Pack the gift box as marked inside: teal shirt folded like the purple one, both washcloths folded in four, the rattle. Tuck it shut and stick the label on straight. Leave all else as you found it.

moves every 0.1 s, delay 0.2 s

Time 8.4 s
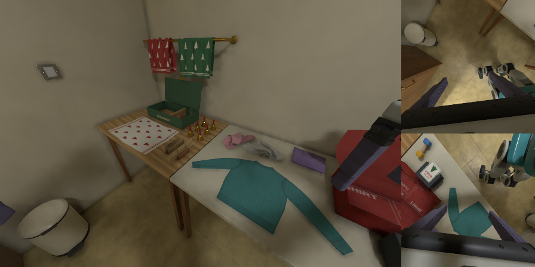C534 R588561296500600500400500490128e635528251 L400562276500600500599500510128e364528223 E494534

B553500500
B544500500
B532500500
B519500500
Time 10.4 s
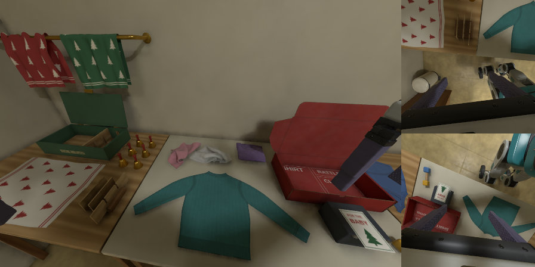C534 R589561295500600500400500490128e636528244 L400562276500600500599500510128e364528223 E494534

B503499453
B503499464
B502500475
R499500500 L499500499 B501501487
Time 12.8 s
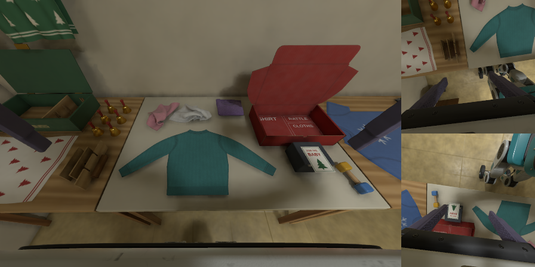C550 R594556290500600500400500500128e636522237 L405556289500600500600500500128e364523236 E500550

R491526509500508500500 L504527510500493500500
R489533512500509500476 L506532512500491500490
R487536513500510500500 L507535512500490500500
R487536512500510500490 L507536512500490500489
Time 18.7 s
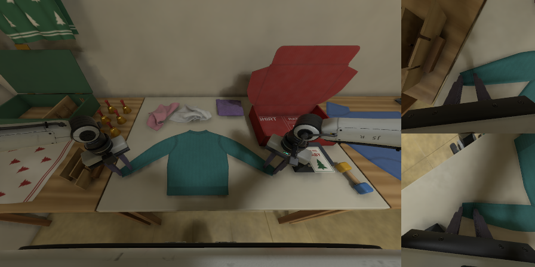C550 R575637315499600501421499562032e624533271 L419637314500600500579500561032e373535265 E500550

R500503500
hold
R500503500500501500495 L500503500500500500495
hold
R500503499500500500500
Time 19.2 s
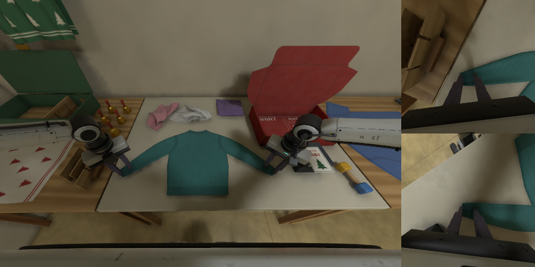C550 R575637315500600501422499562032e624533271 L419637314499600499579501561032e373536266 E500550

hold
hold
R500503500
R500503500500500500495 L500503500500500500495
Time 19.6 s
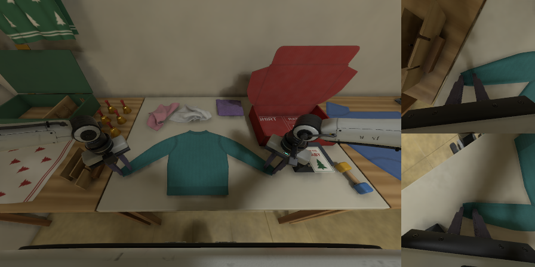C550 R575637315500600501422499562027e624533271 L419637314499600499579501561027e373536266 E500550

R499503501
R498503501500500500495 L501503501500500500495
R498503501 L502503501
R498503501500500500495 L502503501500500500495
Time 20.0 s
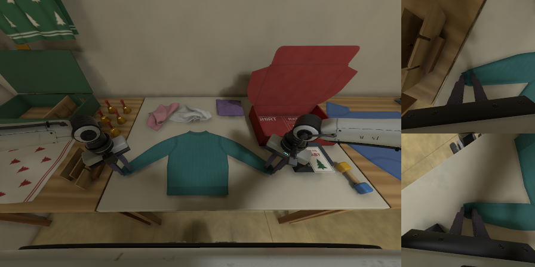C550 R575637316500600501422499562018e624533271 L419637314499600500579501561018e373536266 E500550

R498503502 L502503502
R498503502500500501497 L502503502500500500496
R498503502 L502503502
R498503502500500500497 L502503501500500500497
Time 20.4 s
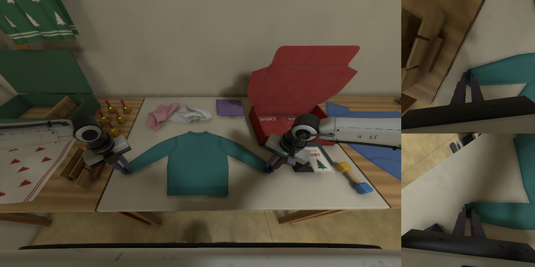C550 R574637316500600501422500562010e623533272 L420637315499600500579501561008e373536267 E500550

R497503502 L502503502
R497503502 L502503502
R498503502 L503503502
R498503502
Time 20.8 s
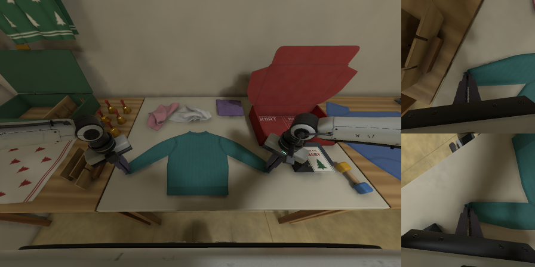C550 R574637317500600501422500562006e623533273 L421637315499600500579501561005e374536268 E500550

R497503502 L502502502500500499490
L502503502
R498503501
hold
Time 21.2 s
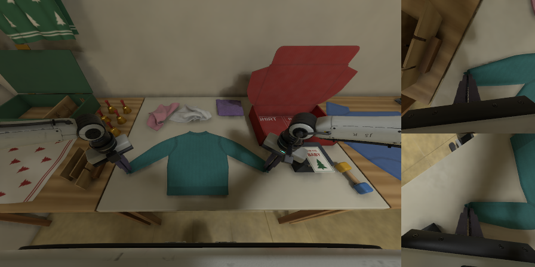C550 R573637317500600501422500562006e622533274 L421637316499600500579501561004e374536268 E500550

hold
hold
L503496500499504501500
L506490499499508501500
L509485499499511502500
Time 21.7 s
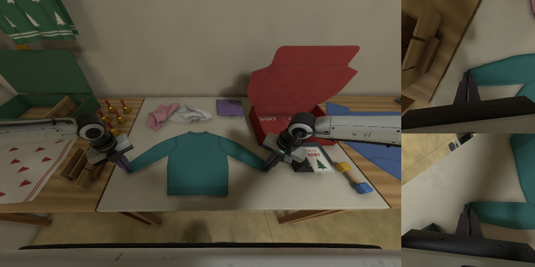C550 R573637317500600501422500562006e622533274 L422637316499600499579501561004e375535269 E500550

L510480498498514503500
L512479497498515503500
L513479497498515503500
L515479497498515503500
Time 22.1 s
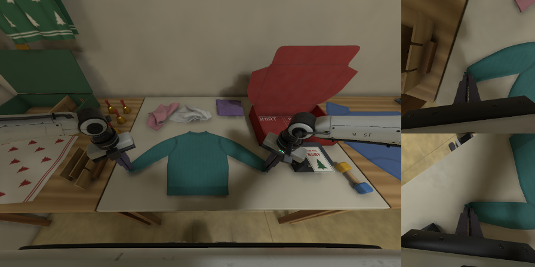C550 R573637317500600501422500562006e622533274 L426630315496600498589505545004e376532271 E500550

L518480497499515504500
L518482496499515504500e514488515
L518484496499515503500
L519485495499514503500
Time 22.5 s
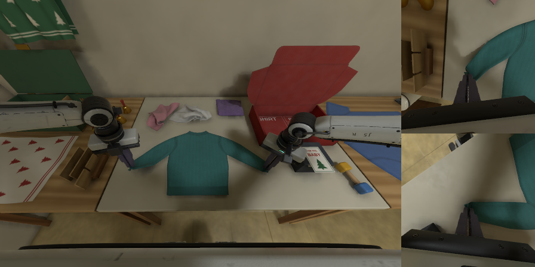C550 R573637317500600501422500562006e622534274 L433621313490599498597510524004e381528276 E500550

L521487495499514504500
L522490496499515504500
L521492496500515503500
L522493495500515503500
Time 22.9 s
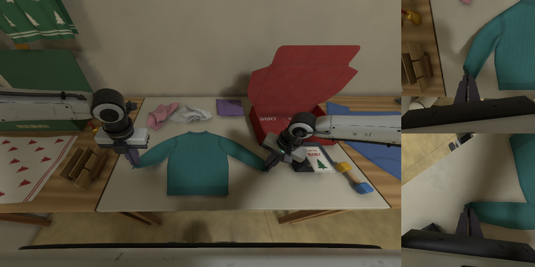C550 R573637317500600501422500562006e622533274 L441614311484599500599516502004e388524283 E500550

L523494495500515503500
L524497496500515503500e523493516
L523500495501515503500
L523502495501515503500
